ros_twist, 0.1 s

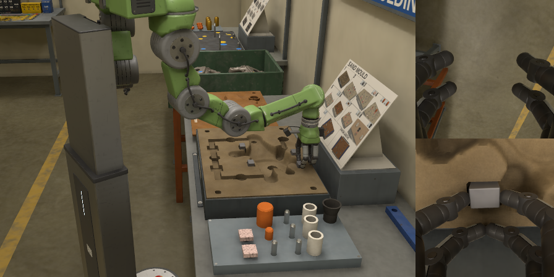R 569 -274 100, 1 1 -100, 48 88 2, 28, tips 18 -21 146, 18 22 147, -18 8 142, -18 -6 142. L 201 560 195, 0 0 -100, -95 32 0, 63, tips 18 39 147, 18 -39 147, -18 -39 147, -18 39 147. Base. Camera -530 -1279 891, 50 75 -43, 83 -56 0

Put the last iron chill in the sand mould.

right_twist: {linear: {x: -0.004, y: 0.000, z: 0.006}, angular: {x: 0.00, y: 0.00, z: 0.00}}
right_gripper: {position: 0.029}
right_thumb: {thumb_x: 0.000, thumb_y: 0.000, thumb_z: 0.000}
right_index: {index_x: 0.000, index_y: 0.000, index_z: 0.000}
right_middle: {middle_x: 0.000, middle_y: 0.013, middle_z: 0.003}
right_ring: {ring_x: 0.000, ring_y: -0.012, ring_z: 0.003}
left_twist: {linear: {x: 0.000, y: 0.000, z: 0.000}, angular: {x: 0.00, y: 0.00, z: 0.00}}
left_gripper: {position: 0.063}
left_thumb: {thumb_x: 0.000, thumb_y: 0.000, thumb_z: 0.000}
left_index: {index_x: 0.000, index_y: 0.000, index_z: 0.000}
left_middle: {middle_x: 0.000, middle_y: 0.000, middle_z: 0.000}
left_ring: {ring_x: 0.000, ring_y: 0.000, ring_z: 0.000}
cmd_vel: {linear: {x: 0.000, y: 0.000}, angular: {z: 0.00}}
